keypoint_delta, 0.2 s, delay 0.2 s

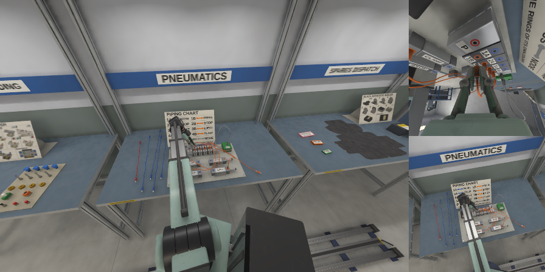R -89 747 770, 54 82 -20, 34 0 94, 10. Base. Camera 852, 0 65 76, 100 0 0

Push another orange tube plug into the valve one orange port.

R501508501503501510496501490
